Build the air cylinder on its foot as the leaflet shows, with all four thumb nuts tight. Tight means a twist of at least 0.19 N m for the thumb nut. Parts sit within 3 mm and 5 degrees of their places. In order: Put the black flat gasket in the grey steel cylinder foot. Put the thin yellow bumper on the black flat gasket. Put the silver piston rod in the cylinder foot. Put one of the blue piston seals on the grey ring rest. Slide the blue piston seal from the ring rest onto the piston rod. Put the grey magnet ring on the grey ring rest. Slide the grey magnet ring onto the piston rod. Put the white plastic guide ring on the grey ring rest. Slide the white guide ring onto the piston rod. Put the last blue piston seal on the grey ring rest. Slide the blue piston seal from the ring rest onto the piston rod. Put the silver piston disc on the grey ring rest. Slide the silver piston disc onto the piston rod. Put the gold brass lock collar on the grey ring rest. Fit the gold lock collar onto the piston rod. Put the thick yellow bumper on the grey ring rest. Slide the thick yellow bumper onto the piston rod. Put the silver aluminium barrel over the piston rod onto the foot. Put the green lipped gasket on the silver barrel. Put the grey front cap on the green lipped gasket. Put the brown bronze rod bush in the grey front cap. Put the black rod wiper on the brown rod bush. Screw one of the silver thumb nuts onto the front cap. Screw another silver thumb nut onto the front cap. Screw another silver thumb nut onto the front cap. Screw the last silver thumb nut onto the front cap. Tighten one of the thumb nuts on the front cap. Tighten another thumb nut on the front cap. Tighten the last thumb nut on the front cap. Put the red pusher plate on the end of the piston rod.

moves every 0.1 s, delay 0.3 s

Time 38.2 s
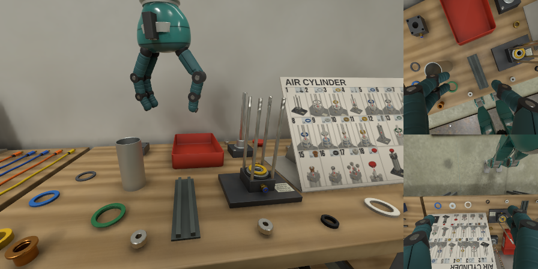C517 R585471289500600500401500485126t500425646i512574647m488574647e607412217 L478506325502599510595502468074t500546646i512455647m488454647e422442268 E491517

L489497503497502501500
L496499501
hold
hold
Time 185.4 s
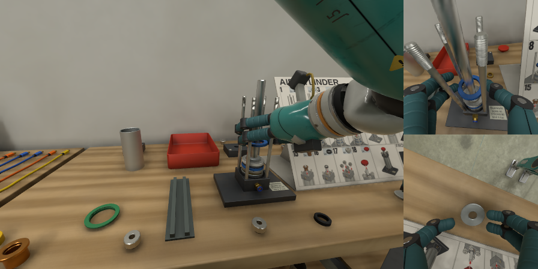C517 R613553319500600500416500446049t500466631i512533632m488533632e622453257 L526528327475549584597520517047t500531646i512462646m488471649e478461266 E491517

hold
L500500500
hold
hold
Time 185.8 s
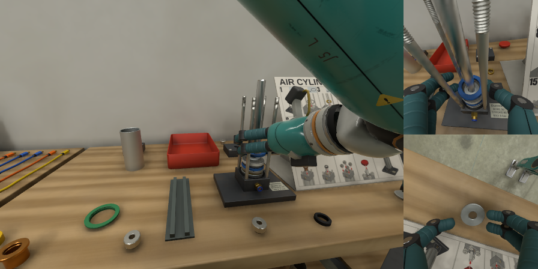C517 R613553319500600500416500446049t500466631i512533632m488533632e622453257 L526532327476549584597520517047t500531646i512462646m488471649e479463266 E491517

L499502500
L499504500
L499504500501500501500
L500504500
L500503500
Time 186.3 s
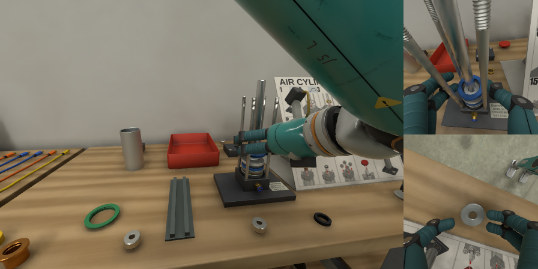C517 R613553319500600500416500446049t500466631i512533632m488533632e622453257 L526533327476549584597520517047t500531646i512462646m488471649e479464266 E491517

L500502500
hold
L500501500
L500501500
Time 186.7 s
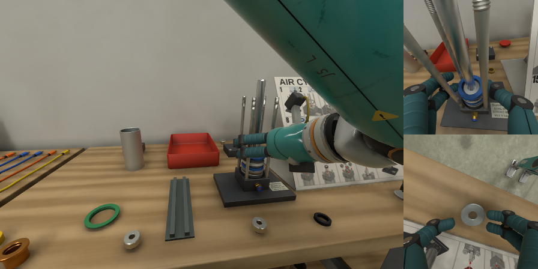C517 R613553319500600500416500446049t500466631i512533632m488533632e622453258 L526535327475548584596521517047t500531646i512462646m488471649e479465266 E491517

L500502500
hold
L500502500
L500502500
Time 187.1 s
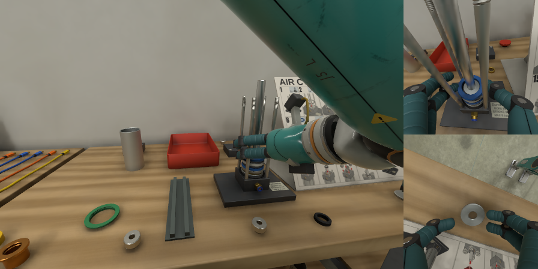C517 R613553319500600500416500446049t500466631i512533632m488533632e622453257 L526535327475548584596521517047t500531646i512462646m488471649e479465266 E491517

L500503500
hold
hold
Lt500500499m500508499
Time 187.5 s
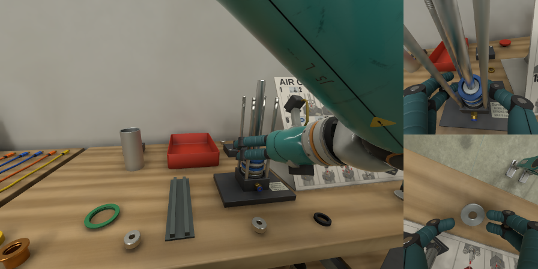C517 R613553319500600500416500446049t500466631i512533632m488533632e622453258 L526536327475548584596520517047t500531646i512462646m488471649e479466266 E491517

Lt500500499m500503500
Lt500501500i500499500m500499500
Lt500501500i500497500m500497500
Lt500502500i500496500m500496499
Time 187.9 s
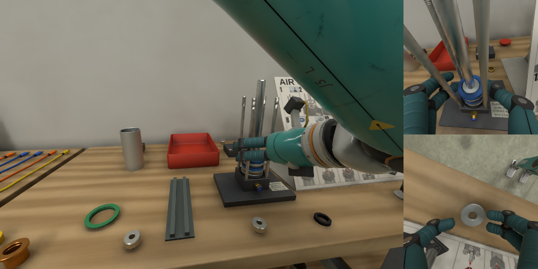C517 R613553319500600500416500446049t500466631i512533632m488533632e622453258 L526536327475548584596521517049t500532645i512462646m488472649e480466266 E491517

Lt500503500i500495500m500495499
Lt500508500i500492500m500487498
Li500496500m500490498
Li500499500m500494499
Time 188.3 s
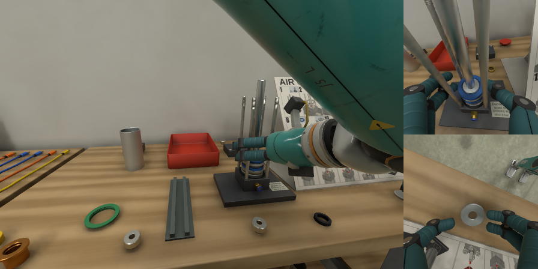C517 R613553319500600500416500446049t500466631i512533632m488533632e622453257 L526536327475548584596521517054t500534645i512458646m488468648e480466266 E491517

Li500504500m500499499
Li500505500
Lm500501500
hold
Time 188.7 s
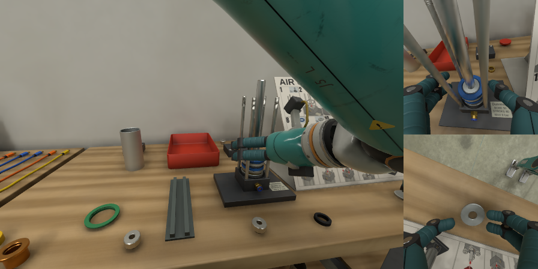C517 R613553319500600500416500446049t500466631i512533632m488533632e622453258 L526536327475548584596521517067t500541645i512455646m488459647e480466266 E491517

hold
R499505500t500499501i500501501m500501501
R498510500
R498511500t500499501i500501501m500501501
R498509500
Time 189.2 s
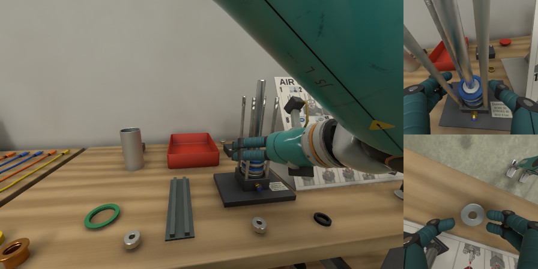C517 R613554319500600500416500446049t500466631i512533632m488533632e622454258 L526536327475548584596521517065t500541645i512459647m488459647e480466266 E491517

R499507500
R499506500
R500504500
hold
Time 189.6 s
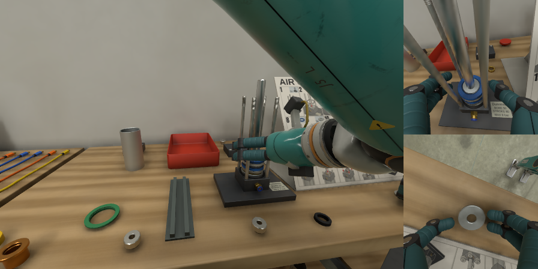C517 R612558319500600500416500446052t500465632i512534633m488534633e621455260 L526536327475548584596521517065t500541645i512459647m488459647e480466266 E491517

hold
Rt500506498i500495498m500495498
hold
R500501500i500495498
Rt500501499i500496499m500496499
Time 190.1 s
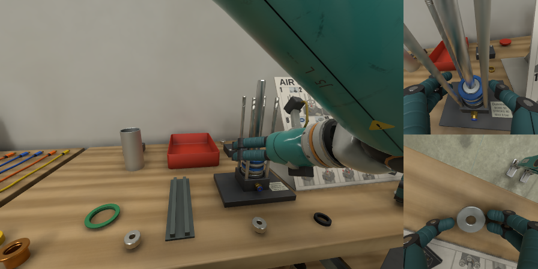C517 R612559319500600500416500446051t500465632i512534633m488534633e621456260 L526536327475548584596521517065t500541645i512459647m488459647e480466266 E491517

Rt500503500i500495500m500494500
Ri500499500
Rt500502500m500500499
Rt500504498i500498499m500498498
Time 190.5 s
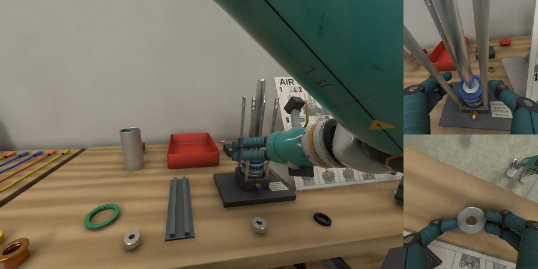C517 R612559319500600500416500446040t500470630i512528631m488527631e621456260 L526536327475548584596521517065t500541645i512459647m488459647e480466266 E491517

Rt500505498
Ri500497499m500497499
hold
R500498500 Lt500505500i500496500m500496500
R500494500
R500490500 L501498498m500496500
R500488500 L502497494
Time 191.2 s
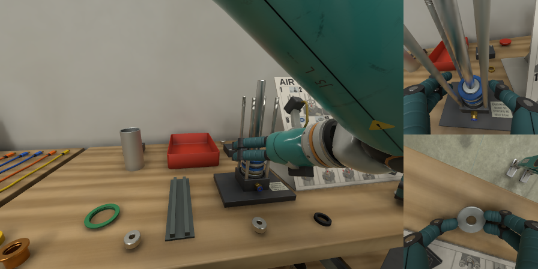C517 R612559319500600500416500446040t500471630i512528631m488528631e621456260 L526536327475548584596521517067t500542645i512458647m488459647e480466266 E491517

R500485500 L503496491
R500482500 L503495488
R498480500 L503494486
R496478500 L504493486
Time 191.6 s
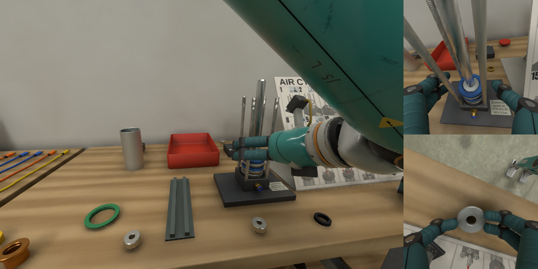C517 R612554319500600500416500446040t500471630i512528631m488528631e622454258 L526535325475548584596521517073t500546645i512455647m488455647e480465265 E491517

R495476500 L505492484
R495474499 L506491481
R494473499 L505492479500501500500
R493472499 L503495478500503500500
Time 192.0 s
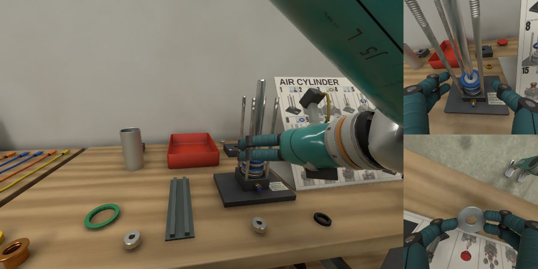C517 R611544319500600500416500446040t500471630i512528631m488528631e623450254 L528532319475548584596520517074t500546645i512455647m488455647e481462264 E491517

R492470500e500490494 L498502480501506499500
R489468500e499488494 L493509485501508499500
R486466499 L492510491501507500500
R486464497 L496506496
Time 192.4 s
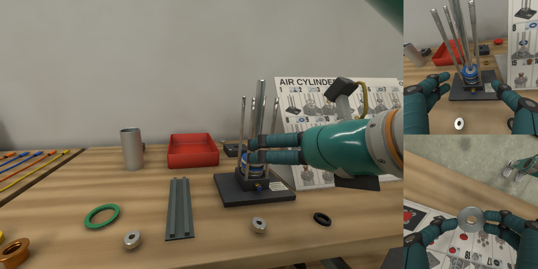C517 R608532319500600500416500446040t500471630i512528631m488528631e624447251 L529530309480547586597520512074t500546645i512455647m488455647e481458264 E491517

R484461497
R482460497
R478459497
R475459498
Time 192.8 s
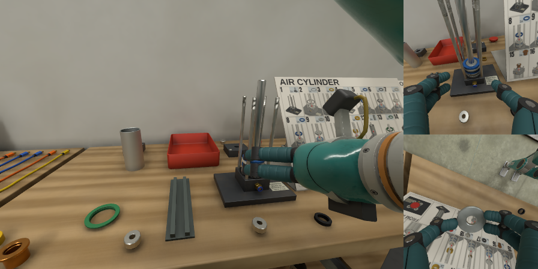C517 R601516318500600500416500446040t500471630i512528631m488528631e624443248 L527533307485546587598520506074t500546645i512455647m488455647e479458265 E491517

R472459499
R470458500
R467459501e484481511
R463461500e481479511
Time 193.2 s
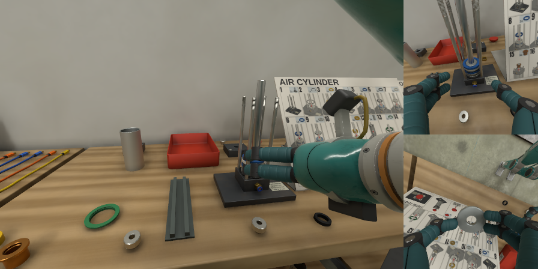C517 R591498317500600500416500446040t500471630i512528631m488528631e621438248 L527533307485547587598520506074t500546645i512455647m488455647e479458265 E491517

R459463499
R456465499500501500500
R454469500
R453472499
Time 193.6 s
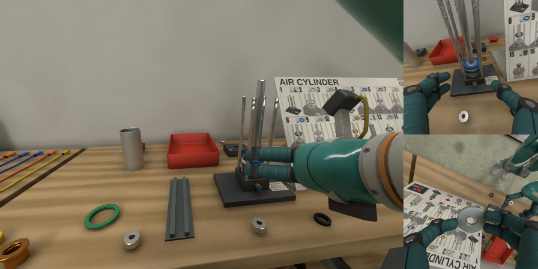C517 R575480317500600500416500446040t500471630i512528631m488528631e614430253 L527533307485546587598520506074t500546645i512455647m488455647e479458265 E491517

R450481499
R449491499e469485514
R449502501e467488516
R449508505e467494518
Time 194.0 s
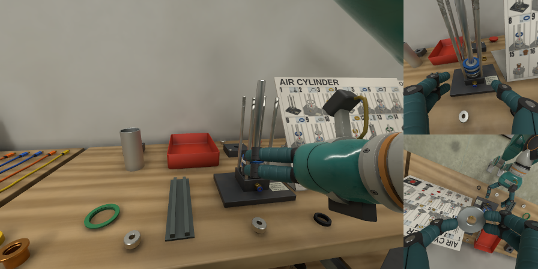C517 R554469316500600500415500447040t500471630i512528631m488528631e602423260 L527533307485547587598520506074t500546645i512455647m488455647e479458265 E491517

R450516506e466498519
R453519505
R457526504 L500501499
R459531506
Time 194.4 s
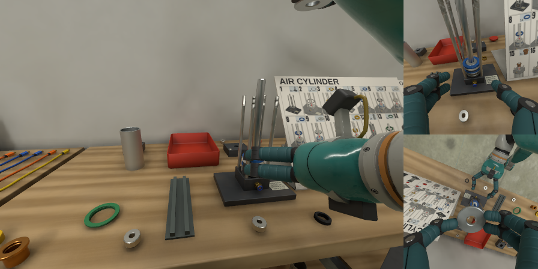C517 R532471318500600500415500447040t500471630i512528631m488528631e587419268 L527532307485546587598520506074t500546645i512455647m488455647e479457265 E491517

R462533508
R465535507
R468537506
R472537505
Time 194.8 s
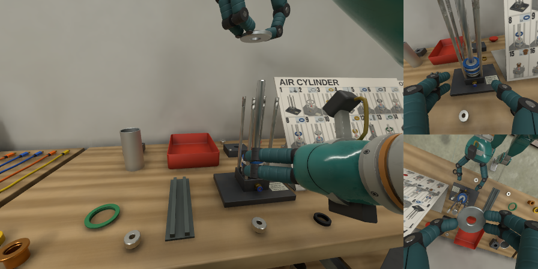C517 R514484320501600500415500447040t500471630i512528631m488528631e573423276 L527533307485547587598520506074t500546645i512455647m488455647e479458265 E491517

R475537504
R476535503
R478535503
R482535504
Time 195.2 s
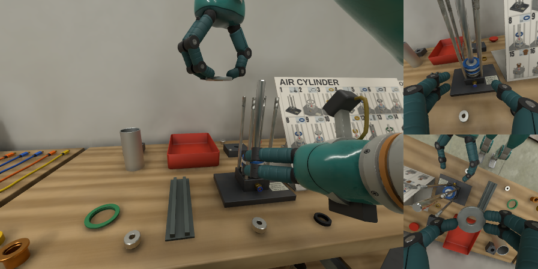C517 R501501323500600500415500447040t500471630i512528631m488528631e562430282 L527533307485547587598520506074t500546645i512455647m488455647e479458265 E491517

R485535504
R486533504
R486531503
R488530504
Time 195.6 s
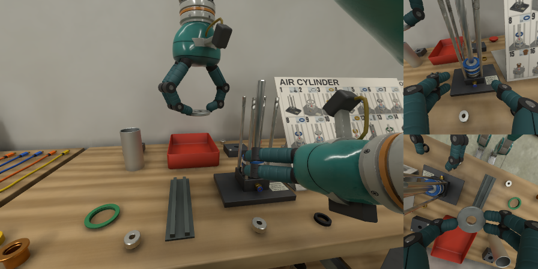C517 R493516324500600500415500447040t500471630i512528631m488528631e554438286 L527533307485547587598520506074t500546645i512455647m488455647e479458265 E491517

R490530504
R491528503
R492526502
R493524502e488513502
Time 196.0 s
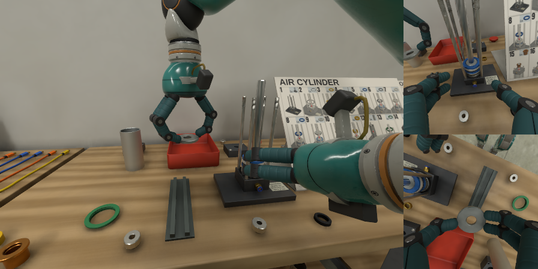C517 R487529326500600500415500447040t500471630i512528631m488528631e547446289 L527533307485547587598520506074t500546645i512455647m488455647e479458265 E491517

R494523502
R494522501
R496521502
R497519502
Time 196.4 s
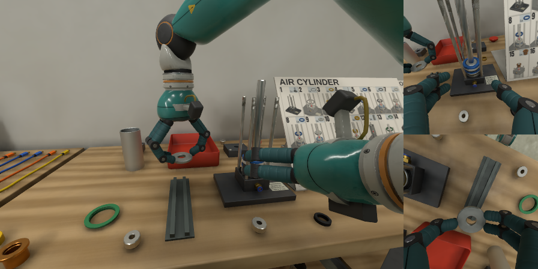C517 R484540327500600500415500447040t500471630i512528631m488528631e542453290 L527533307485547587598520506074t500546645i512455647m488455647e479458265 E491517

R499517502
R499515501
R499514500
R499513500
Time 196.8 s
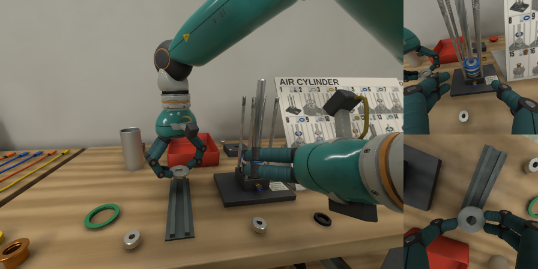C517 R483549328500600500415500447040t500471630i512528631m488528631e540459291 L527533307485547587598520506074t500546645i512455647m488455647e479458265 E491517

R500511500
R500509500
R500506500
hold
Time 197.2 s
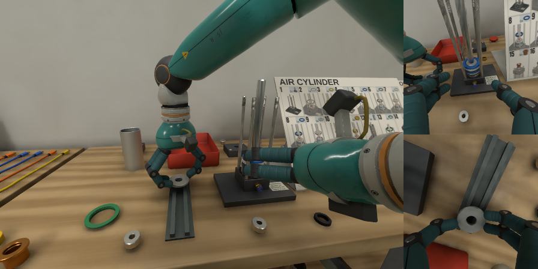C517 R482554328500600500415500447040t500471630i512528631m488528631e538463291 L527533307485547587598520506074t500546645i512455647m488455647e479458265 E491517

hold
Rt500503498i500498499m500498500 Lt500496500i500504500m500504500
R500501500t500501500i500499500m500499500 Lt500495500i500505500m500505500
Rt500499500i500501500m500501500 Lt500495500i500505500
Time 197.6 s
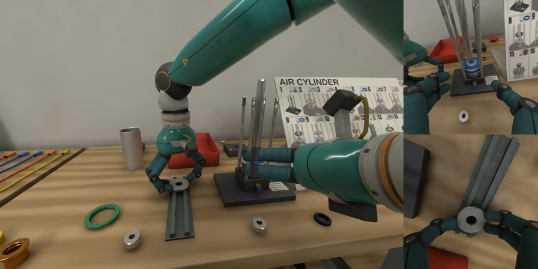C517 R482556328500600500415500447040t500471630i512528631m488528631e538464291 L527533307485547587598520506074t500546645i512455647m488455647e479458265 E491517

Rt500497500i500502500m500502500 Li500502500m500502500
Rt500496500i500504500m500504500 Lt500490499i500508499m500508499
Rt500496501i500504502m500505501 Lt500497500i500503500m500503500
Ri500503501 Lt500501500i500500501m500501500
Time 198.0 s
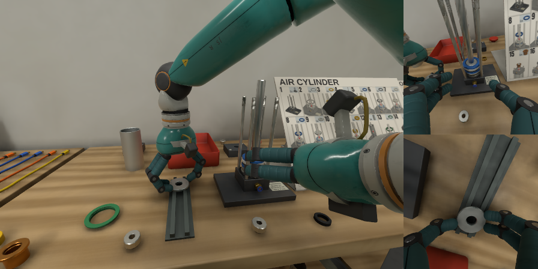C517 R482556328500600500415500447041t500470630i512529631m488529631e538464291 L527533307485547587598520506064t500541645i512460647m488460647e479458265 E491517

Rm500502501 Li500498500m500498500
hold
Li500499500
hold
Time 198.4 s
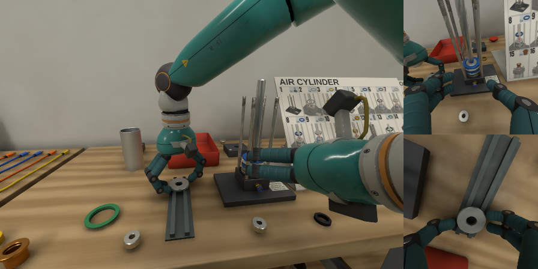C517 R482556328500600500415500447049t500466631i512533632m488533632e538464291 L527533307485547587598520506060t500539645i512462647m488462647e479458265 E491517

hold
R500499500
R500496500
R500492500
R500488500
R500486500
R501483500
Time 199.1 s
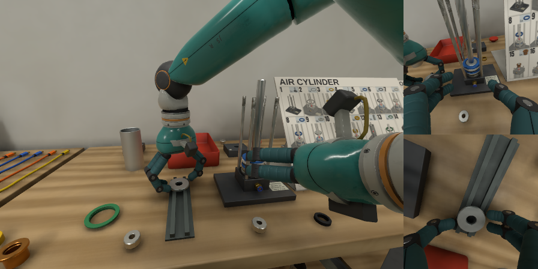C517 R482554328500600500415500447049t500466631i512533632m488533632e538463291 L527533307485547587598520506061t500540645i512461647m488462646e479458265 E491517

R502481501
R503478502
R505478503 L498500501
R508475505 L489500504
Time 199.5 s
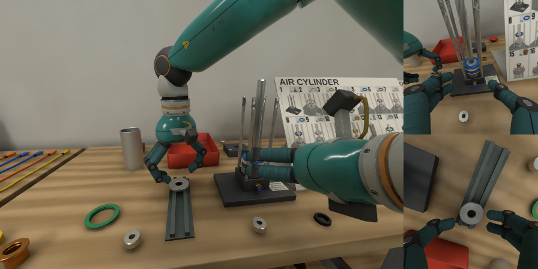C517 R483547328500600500415500447049t500466631i512533632m488533632e540458291 L527533307485547587598520506061t500540645i512461647m488462646e479458265 E491517

R510473507 L479501507
R512473508 L472503509
R515474508 L467504510
R517473509 L462506513
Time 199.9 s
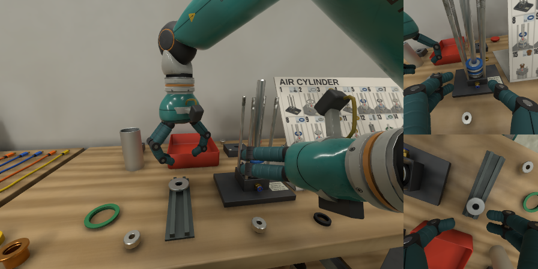C517 R486536330500600500415500447049t500466631i512533632m488533632e544452290 L523533309485546587598520506061t500540645i512461647m488462646e476456266 E491517

R519470509 L458509516
R522469510 L456510518
R525469510 L455509519
R529468511 L459509519
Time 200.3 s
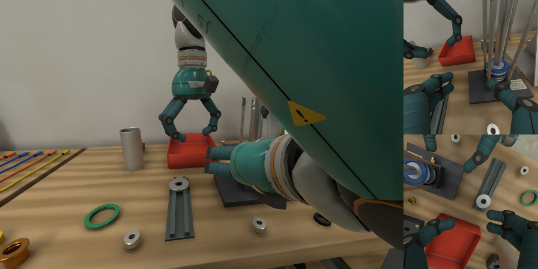C517 R493524334500600500415500447049t500466631i512533632m488533632e550446289 L507536314485546587598520506061t500540645i512461647m488462646e464454271 E491517

R533467512 L465509518
R536466512 L472511515
R539467510 L477513512e486505502
R543469508 L486516508e494508502
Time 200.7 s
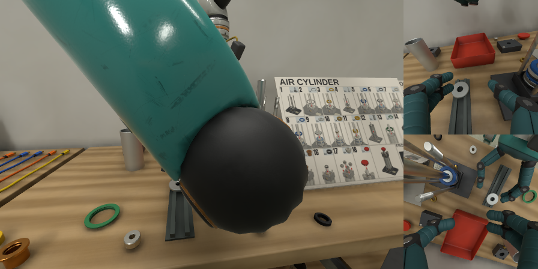C517 R506510338500600500415500447049t500466631i512533632m488533632e559439287 L489540322485547587598520506061t500540645i512461647m488462646e451454274 E491517

R547471507 L494516504
R549476507 L498511501
R549478508
R549484507 L500500500
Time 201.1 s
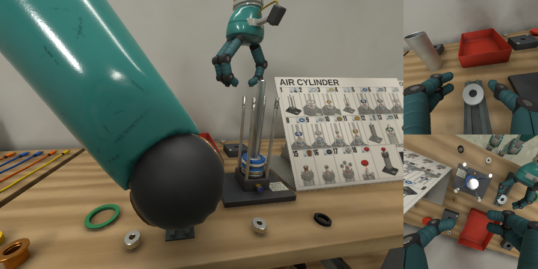C517 R524497342500600500415500447049t500466631i512533632m488533632e571435283 L482546326485547587598520506061t500540645i512461647m488462646e447458275 E491517

R550490505e524497490
R550496502
R548499500
R544505499
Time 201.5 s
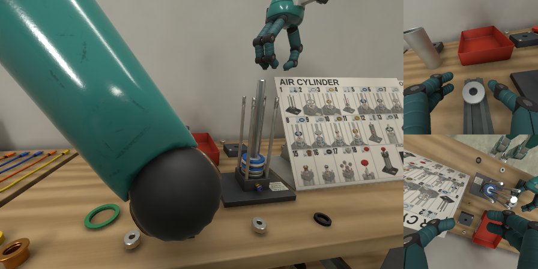C517 R546489345500600500415500447049t500466631i512533632m488533632e582433279 L482547326485547587598520506061t500540645i512461647m488462646e447459275 E491517

R539507498
R534508498
R529509498
R524509497
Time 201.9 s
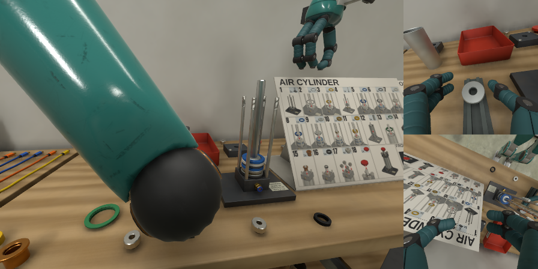C517 R565491344500600500415500447049t500466631i512533632m488533632e593434275 L482547326485547587598520506061t500540645i512461647m488462646e447459275 E491517

R519508497
R511505498
hold
hold
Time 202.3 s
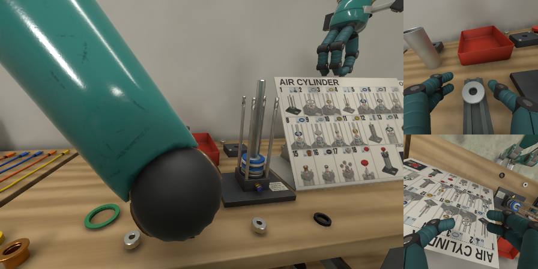C517 R576494343500600500415500447049t500466631i512533632m488533632e599436272 L482547326485547587598520506061t500540645i512461647m488462646e447459275 E491517

hold
L500504501499500499500
L501508502
L501509503
L501509503
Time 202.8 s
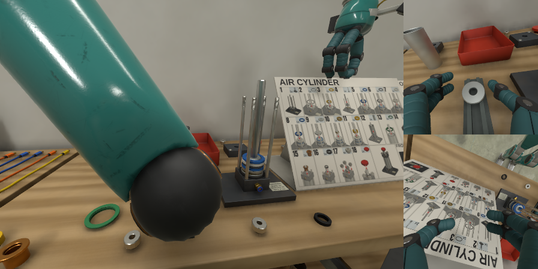C517 R577495343500600500415500447049t500466631i512533632m488533632e600437272 L482547326485547587598520506061t500540645i512461647m488462646e447459275 E491517

L501508501
L500507500
L500506500
L500506500
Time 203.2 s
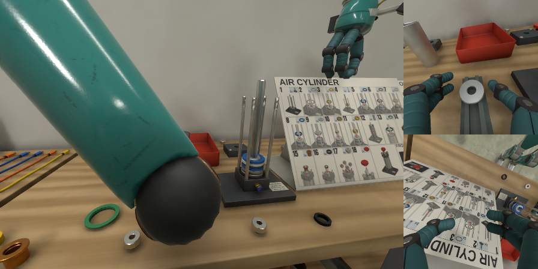C517 R577495343500600500415500447049t500466631i512533632m488533632e600437272 L482551327486547587598519506061t500540645i512461647m488462646e448463275 E491517

hold
hold
hold
Lt500491500m500508501
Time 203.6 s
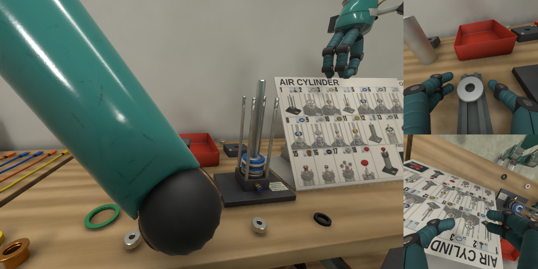C517 R577495343500600500415500447049t500466631i512533632m488533632e600437272 L483554327486547587598519506061t500540645i512461647m488462646e448465275 E491517

hold
Lm500508501
Lm500509500
Lm500509500
Lt500498500m500510499
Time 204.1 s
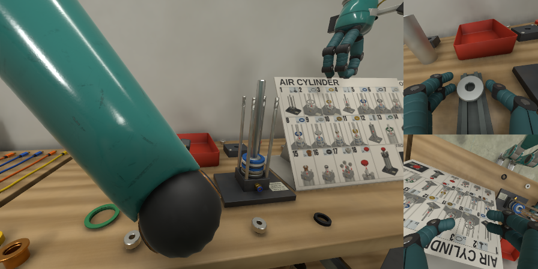C517 R577495343500600500415500447049t500466631i512533632m488533632e600437272 L483554327486547587598519506051t500532645i512461647m488468647e448465275 E491517

Lt500497500m500511498
Lt500495500
L500501500t500493500
Lt500491499
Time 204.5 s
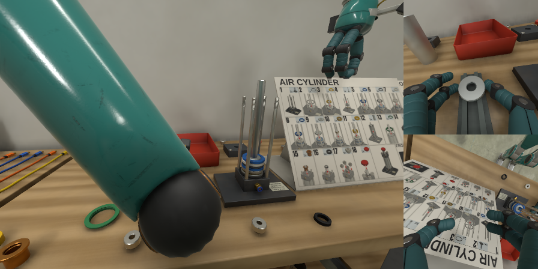C517 R577495343500600500415500447049t500466631i512533632m488533632e600437272 L483554327486547587598519506049t500533646i512461647m488473648e448465275 E491517

Lt500489498
hold
L500500500
L500496500
